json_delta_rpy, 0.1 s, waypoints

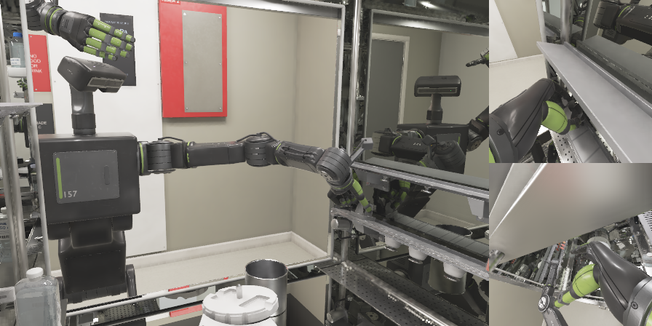R 291 105 1496, -5 95 -32, 99 -1 -17, 96, tips 15 -12 123, 21 106 124, 4 106 125, -13 107 122, -28 104 102. L 433 698 1076, 17 63 -76, 97 -24 1, 22, tips 15 -21 124, 15 -73 125, 6 -44 73, -10 -40 65, -21 -39 59. Camera 1166 13 1359, -90 40 -17, 40 91 0

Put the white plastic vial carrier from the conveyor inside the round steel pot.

{"right": {"position": {"x": -0.6, "y": 0.1, "z": 0.1}, "rotation": {"roll": 0.1, "pitch": -0.1, "yaw": 0.0}}, "left": {"position": {"x": 0.2, "y": -0.2, "z": -0.6}, "rotation": {"roll": 0.1, "pitch": 0.2, "yaw": -0.5}, "grip": 0.07, "thumb": {"thumb_x": 1.0, "thumb_y": -12.3, "thumb_z": -2.1}, "index": {"index_x": 1.0, "index_y": 12.2, "index_z": -2.1}, "middle": {"middle_x": 0.0, "middle_y": 0.0, "middle_z": -3.7}, "ring": {"ring_x": 0.0, "ring_y": 0.0, "ring_z": -3.7}, "little": {"little_x": 0.9, "little_y": 0.0, "little_z": -3.6}}}
